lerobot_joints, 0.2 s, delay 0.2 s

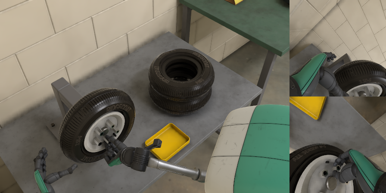R joints 21 -2 -33 99 156 70 48, 590 -49 227, 99 -16 0, 2 15 -99, 10, tips 15 32 124, 25 58 126, 6 57 125, -9 40 60, -20 39 55. L joints 29 13 -3 73 95 -44 10, 647 126 274, 19 -98 -1, -98 -19 1, 96, tips 15 21 118, 21 -115 119, 4 -115 120, -13 -116 117, -28 -113 96. Torso joints 268. Base. Camera 25 358 1208, 45 -50 -74, -77 -64 -4
{"right_j1.pos": 21.1, "right_j2.pos": -1.6, "right_j3.pos": -33.1, "right_j4.pos": 99.3, "right_j5.pos": 155.5, "right_j6.pos": 69.8, "right_j7.pos": 48.3, "right_grip.pos": 11, "right_thumb_x.pos": 15.3, "right_thumb_y.pos": 32.0, "right_thumb_z.pos": 124.0, "right_index_x.pos": 24.5, "right_index_y.pos": 57.7, "right_index_z.pos": 125.6, "right_middle_x.pos": 6.3, "right_middle_y.pos": 57.0, "right_middle_z.pos": 125.0, "right_ring_x.pos": -9.4, "right_ring_y.pos": 39.7, "right_ring_z.pos": 60.5, "right_little_x.pos": -20.4, "right_little_y.pos": 39.0, "right_little_z.pos": 54.9, "left_j1.pos": 28.8, "left_j2.pos": 12.9, "left_j3.pos": -2.8, "left_j4.pos": 73.2, "left_j5.pos": 95.3, "left_j6.pos": -43.6, "left_j7.pos": 9.9, "left_grip.pos": 100, "left_thumb_x.pos": 15.2, "left_thumb_y.pos": 20.9, "left_thumb_z.pos": 117.7, "left_index_x.pos": 20.8, "left_index_y.pos": -114.8, "left_index_z.pos": 118.9, "left_middle_x.pos": 3.9, "left_middle_y.pos": -115.4, "left_middle_z.pos": 120.2, "left_ring_x.pos": -12.7, "left_ring_y.pos": -115.7, "left_ring_z.pos": 116.7, "left_little_x.pos": -28.1, "left_little_y.pos": -112.8, "left_little_z.pos": 96.2, "t1.pos": 267.9, "forward.pos": 0.0, "left.pos": 0.0, "turn_left.pos": 0.0}

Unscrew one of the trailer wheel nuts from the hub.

{"right_j1.pos": 24.1, "right_j2.pos": 0.1, "right_j3.pos": -37.6, "right_j4.pos": 97.8, "right_j5.pos": 153.5, "right_j6.pos": 74.8, "right_j7.pos": 48.6, "right_grip.pos": 0, "right_thumb_x.pos": 17.3, "right_thumb_y.pos": 55.8, "right_thumb_z.pos": 115.9, "right_index_x.pos": 21.3, "right_index_y.pos": 44.7, "right_index_z.pos": 120.6, "right_middle_x.pos": 5.3, "right_middle_y.pos": 47.0, "right_middle_z.pos": 120.0, "right_ring_x.pos": -10.4, "right_ring_y.pos": 40.6, "right_ring_z.pos": 57.7, "right_little_x.pos": -20.7, "right_little_y.pos": 40.1, "right_little_z.pos": 51.7, "left_j1.pos": 28.6, "left_j2.pos": 12.9, "left_j3.pos": -2.7, "left_j4.pos": 73.5, "left_j5.pos": 95.4, "left_j6.pos": -43.6, "left_j7.pos": 10.0, "left_grip.pos": 100, "left_thumb_x.pos": 15.2, "left_thumb_y.pos": 20.3, "left_thumb_z.pos": 117.9, "left_index_x.pos": 20.7, "left_index_y.pos": -114.3, "left_index_z.pos": 119.0, "left_middle_x.pos": 4.0, "left_middle_y.pos": -114.5, "left_middle_z.pos": 120.1, "left_ring_x.pos": -12.6, "left_ring_y.pos": -115.2, "left_ring_z.pos": 116.6, "left_little_x.pos": -28.0, "left_little_y.pos": -112.2, "left_little_z.pos": 96.5, "t1.pos": 267.9, "forward.pos": 0.1, "left.pos": 0.0, "turn_left.pos": 0.0}
